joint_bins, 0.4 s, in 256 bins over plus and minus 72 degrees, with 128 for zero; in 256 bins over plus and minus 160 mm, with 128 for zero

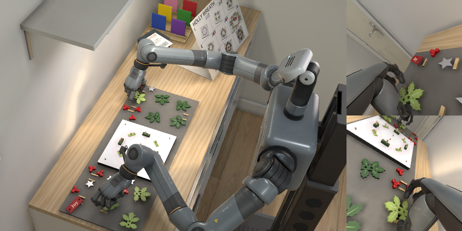R joints 52 46 -35 73 83 -79 -46, 671 -239 30, -1 -14 -99, 33 93 -14, 30, tips 17 15 108, 27 78 109, 6 44 75, -13 40 67. L joints 35 50 -43 106 15 -106 93, 596 312 31, 1 17 -99, -58 -80 -14, 29, tips 18 -15 108, 27 -78 109, 6 -44 75, -13 -41 67. Torso joints 554. Base. Camera 241 1154 1486, 12 -67 -73, -96 -26 7

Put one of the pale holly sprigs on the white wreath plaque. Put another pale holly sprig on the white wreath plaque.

127 127 128 128 128 129 127 79 128 128 128 128 128 128 128 128 128 128 128 128 126 129 128 129 127 129 129 77 128 128 128 128 128 128 128 128 128 128 128 128 128 128 128 128
